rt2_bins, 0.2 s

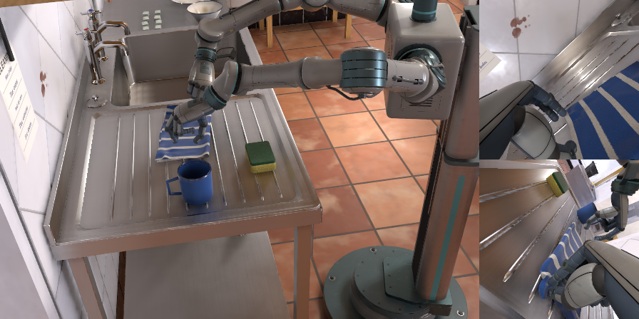R 669 69 914, 31 13 -94, -26 96 5, 0, tips 13 40 123, 24 49 119, 5 51 125, -8 28 64, -17 31 56. L 659 301 953, 20 7 -98, -95 -23 -22, 39, tips 15 -17 122, 24 -70 123, 6 -72 123, -8 -32 78, -18 -32 70. Camera 295 1423 1720, 16 -79 -59, -99 -15 -5

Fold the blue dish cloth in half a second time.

0 128 128 128 128 128 128 255 128 128 128 128 128 128 128 128 128 128 128 128 128 128 128 126 127 129 128 133 125 188 128 124 128 128 131 128 128 131 128 128 128 128 128 128 128
